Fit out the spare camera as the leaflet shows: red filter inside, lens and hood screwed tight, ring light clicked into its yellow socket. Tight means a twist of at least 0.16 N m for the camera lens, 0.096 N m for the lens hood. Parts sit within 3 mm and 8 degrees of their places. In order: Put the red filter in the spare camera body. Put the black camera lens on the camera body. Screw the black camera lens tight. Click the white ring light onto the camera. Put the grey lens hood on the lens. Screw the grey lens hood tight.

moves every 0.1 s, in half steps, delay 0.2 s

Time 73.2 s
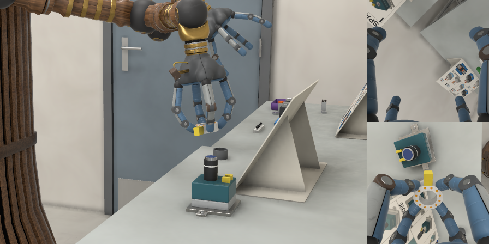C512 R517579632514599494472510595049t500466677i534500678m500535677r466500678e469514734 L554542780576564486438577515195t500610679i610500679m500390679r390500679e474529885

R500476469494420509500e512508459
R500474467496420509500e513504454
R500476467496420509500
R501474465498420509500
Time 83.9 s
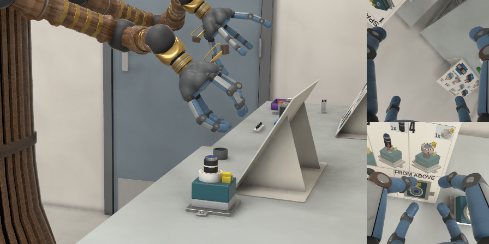C512 R535578651570569482439546436064t500458679i541500679m500542678r458500678e448531760 L554542780576564486438577515195t500610679i610500679m500390679r390500679e474529884

R511514614492472500500e443520542
R505516613493470506500e450516535
R498520613492470512500e455508532
R495522607494472530500e480482524
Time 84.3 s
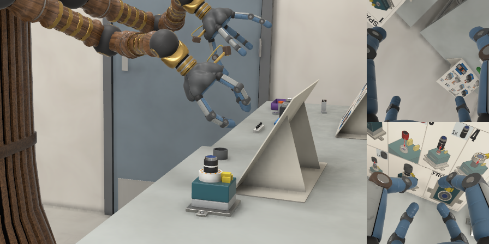C512 R540580677573568493454542422064t500458679i541500679m500542678r458500678e434536771 L554542780576564486438577514195t500610679i610500679m500390679r390500679e474529884

R494522599494474550500e513456512
R491522596494476562500
R489524594494478569500
R487522586493482565500
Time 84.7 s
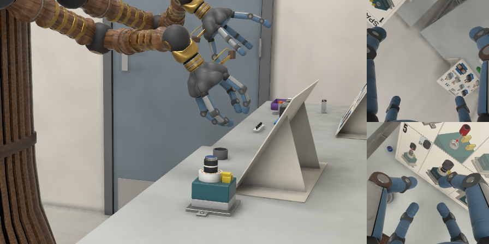C512 R539586702557582503464528411064t500458679i541500679m500542678r458500678e429533777 L554541780576564486438577514195t500610679i610500679m500390679r390500679e474529884

R485522578491486555500
R484518562494490540500
R485514548497496525500
R489508527499498515500
